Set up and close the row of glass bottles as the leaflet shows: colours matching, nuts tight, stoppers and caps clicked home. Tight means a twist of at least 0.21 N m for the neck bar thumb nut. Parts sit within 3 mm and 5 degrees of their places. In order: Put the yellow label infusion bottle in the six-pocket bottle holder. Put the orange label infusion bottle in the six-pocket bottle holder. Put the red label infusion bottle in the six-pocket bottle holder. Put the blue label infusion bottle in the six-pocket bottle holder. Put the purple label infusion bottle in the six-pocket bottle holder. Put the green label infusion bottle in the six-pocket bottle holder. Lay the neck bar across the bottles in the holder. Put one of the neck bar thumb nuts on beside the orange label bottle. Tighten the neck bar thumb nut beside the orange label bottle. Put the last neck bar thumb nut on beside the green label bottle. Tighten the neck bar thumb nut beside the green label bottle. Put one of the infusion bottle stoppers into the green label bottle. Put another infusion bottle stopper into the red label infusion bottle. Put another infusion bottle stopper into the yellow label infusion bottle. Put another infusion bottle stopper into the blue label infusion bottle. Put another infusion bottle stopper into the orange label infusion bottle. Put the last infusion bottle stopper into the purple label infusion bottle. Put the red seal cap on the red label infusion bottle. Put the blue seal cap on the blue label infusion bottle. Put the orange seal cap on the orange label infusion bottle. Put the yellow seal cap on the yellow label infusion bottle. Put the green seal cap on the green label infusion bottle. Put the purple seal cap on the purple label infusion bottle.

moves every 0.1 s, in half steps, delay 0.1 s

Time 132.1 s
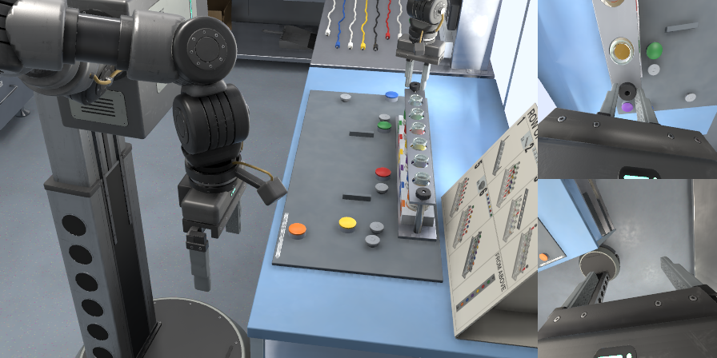C536 R484653418500600500472500404110e423567415 L595700636500600500413500548029e544604658

hold
hold
L500500500500492500500
L500498500500454500500
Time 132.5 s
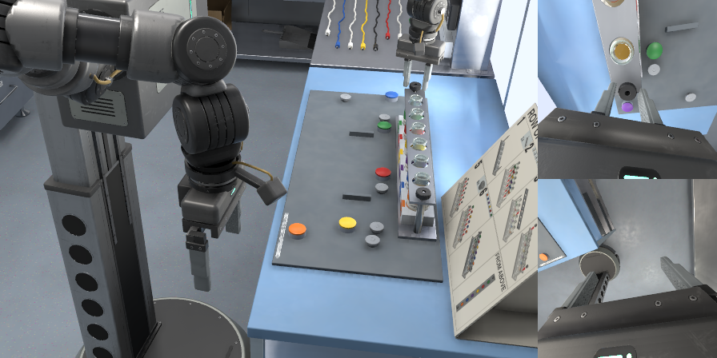C536 R483653418500600500472500404110e423567415 L595700636500600500412500548039e544604658

L500498500500412500500
L500500500500392500500
L498500502500388500500
L500500502500388500500
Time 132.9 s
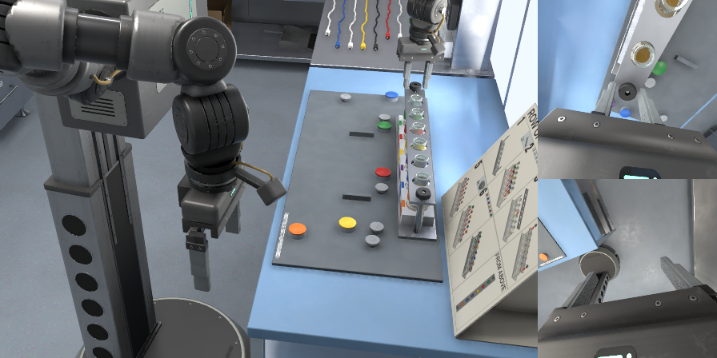C536 R483653418500600500472500404110e423567415 L595700636500600500401500487039e544607659

L500500500500388500500
L500500498500388500500
L498500500500388500500e498504504
L500500500500388500500
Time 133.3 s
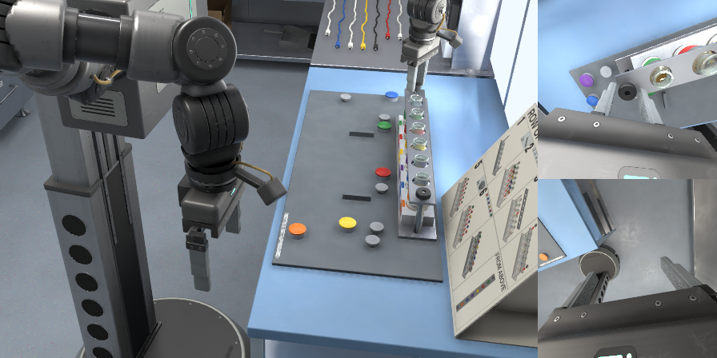C536 R483653418500600500472500404110e423567415 L595700636500600500443500418039e543611661

L500500500500386500500e500498500
L500500500500386500500
L500500500500388500500e500498500
L498500502500388500500
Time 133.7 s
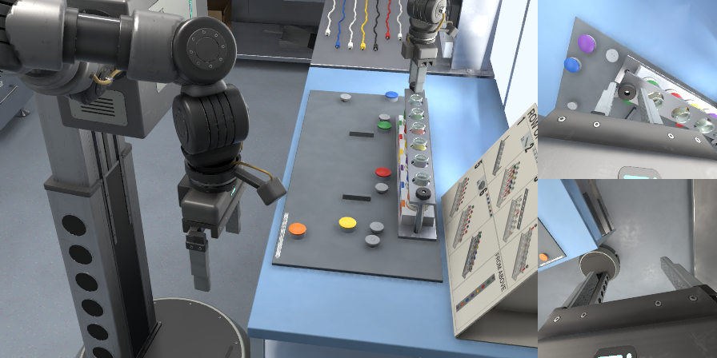C536 R483653418500600500472500404110e423567414 L595700636500600500522500403039e543611661

L500498500500386500500e500498500
L498500500500386500500
L500500498500388500500e502494496
L500500500500386500500
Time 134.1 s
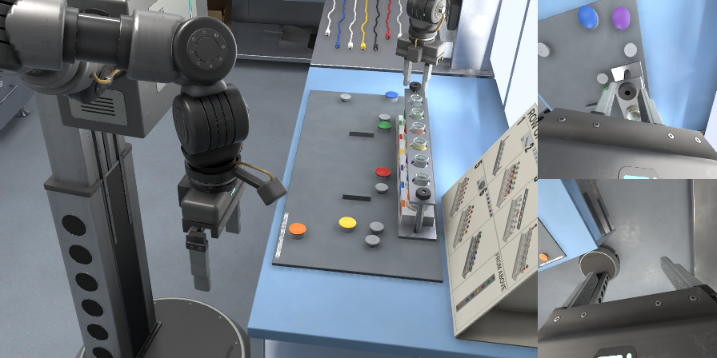C536 R483653418500600500472500404110e423567414 L595700636500600500587500451039e543612661

L502498500500388500500e500496500
L498502502500388500500
L500498500500386500500e500498500
L500500500498386500500e500494500
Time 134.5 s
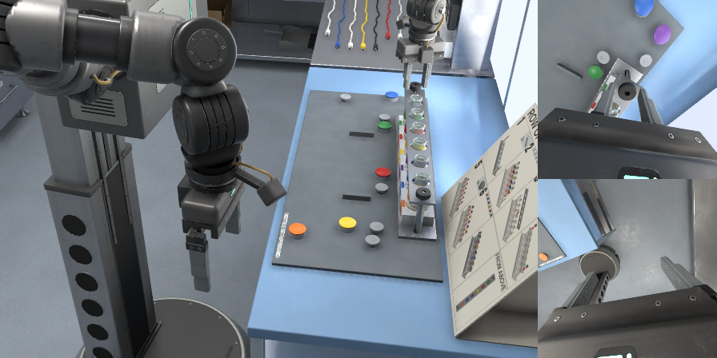C536 R483653418500600500472500404110e423567414 L595700636500600500595500531039e543612661

L500500500498386500500e500490498
L498500500500388500500
L500498500500386500500e500502500
L500498500500388500500
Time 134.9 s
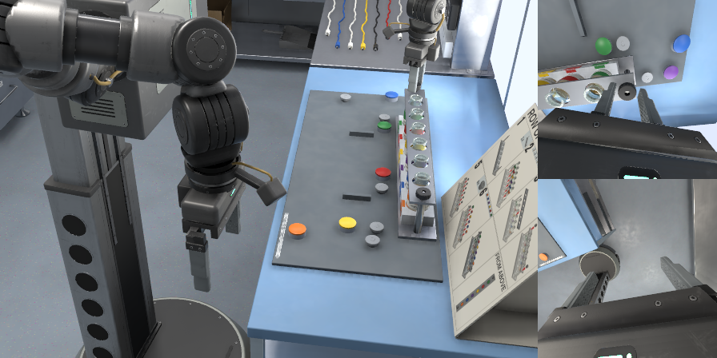C536 R483653418500600500472500404110e423567415 L595700636500600500540500592039e543611661

L500500500500388500500e500496500
L498502500498386500500
L500498500498396500500
L500500502500432500500e500504500
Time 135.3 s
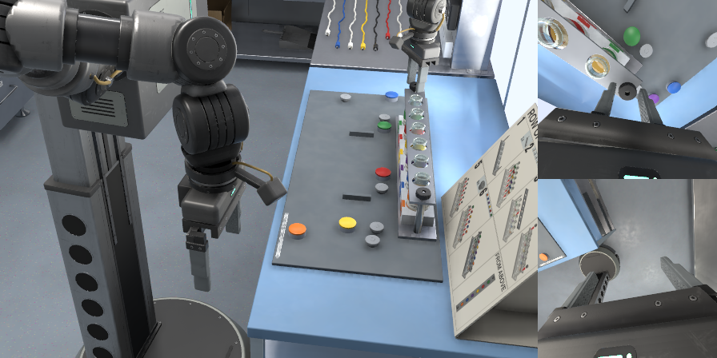C536 R483653418500600500472500404110e423567415 L595700636500600500460500592039e543612661

L500500500500476500500
hold
hold
L500500500500500500481
hold
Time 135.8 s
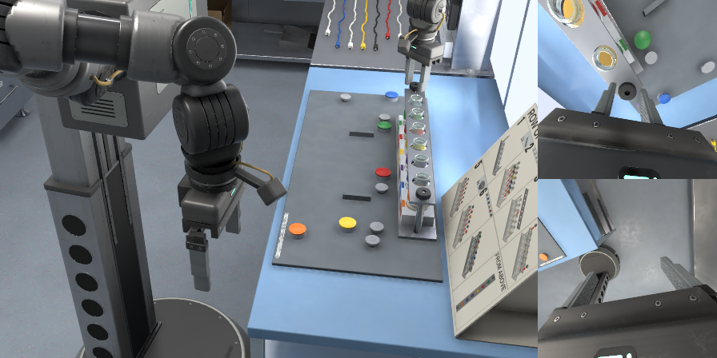C536 R483653418500600500472500404110e423567415 L595700636500600500443500582039e543612661

hold
hold
hold
hold
L500500500500508500500
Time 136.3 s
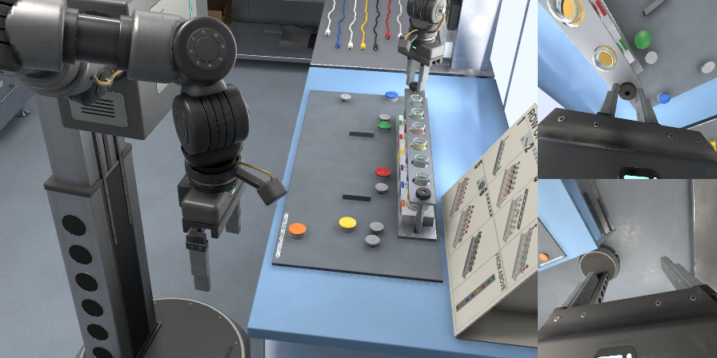C536 R483653418500600500472500404110e423567415 L595700636500600500442500582028e543612661

L500500500500546500500
L500500500500588500500
L500500500500608500500
L500500500500614500500
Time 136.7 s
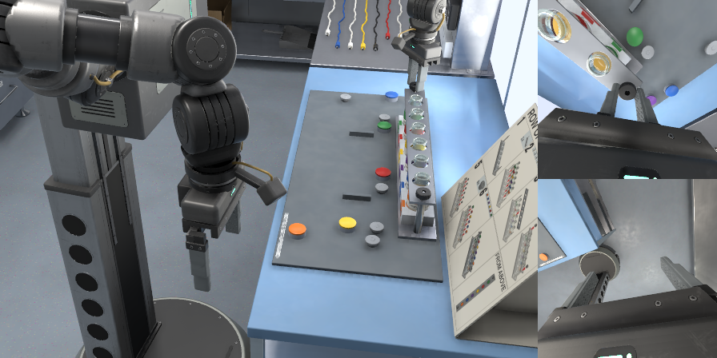C536 R483653418500600500472500404110e423567415 L595700636500600500472500596028e543611661

L500500500502614500500e501478494
L500500502502612500500
L500500502500614500500
L500500502500614500500
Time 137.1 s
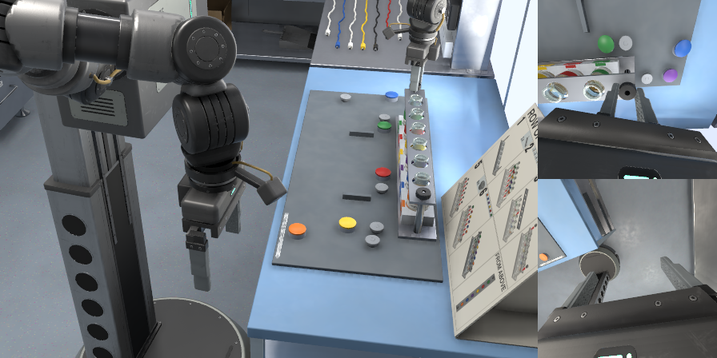C536 R483652418500600500472500404110e423567414 L595700636500600500551500586028e543608659

L500500502502614500500e500502500
L500500502502614500500
L500500502500614500500e498504504
L500500502500614498500
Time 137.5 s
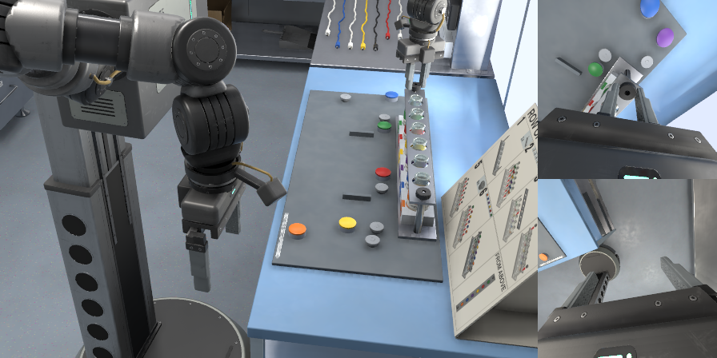C536 R483653418500600500472500404110e423567414 L595700636500600500598500519028e544607659

L500500502500612500500e500500500
L500500502500612500500
L500500502500614498500e500498500
L500500502500614498500e498502504
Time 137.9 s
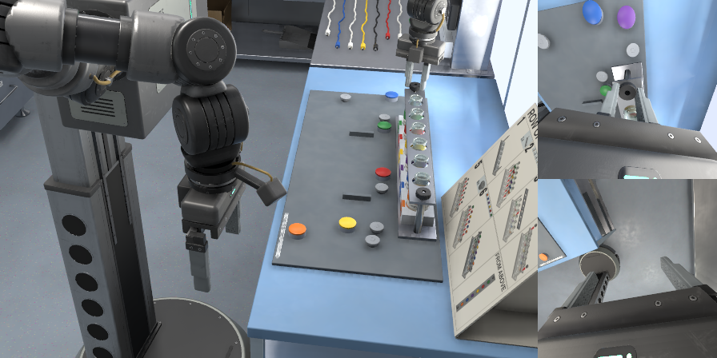C536 R483653418500600500472500404110e423567415 L595700636500600500581500441028e543606659

L500500502500614500500
L500500502500612500500e498504504
L500500502500614498500
L500500502500612500500e498502504
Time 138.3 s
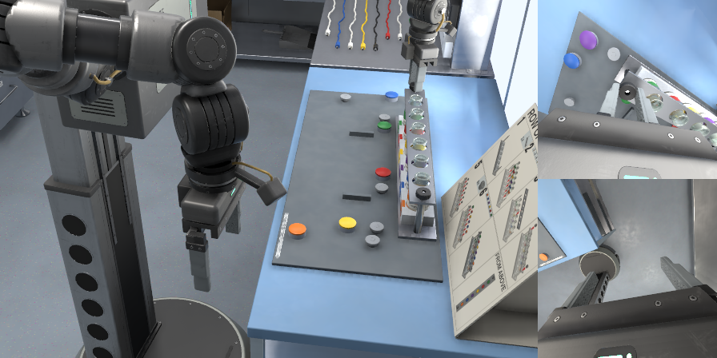C536 R483653418500600500472500404110e423567415 L595700636500600500510500400028e543607659

L500500500500614500500
L500500500500614500500e500500500
L500500500500614500500
L500500500500612500500e500500500
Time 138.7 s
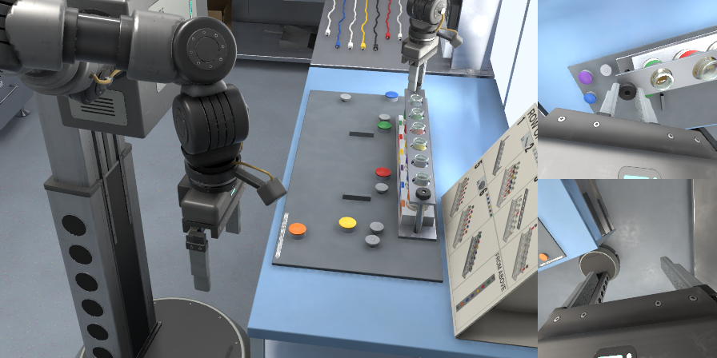C536 R483653418500600500472500404110e423567414 L595700636500600500433500426028e543607659

L500500500500616500500e498504504
L500500500500614500500
L500500500500612500500
L500502500500606500500
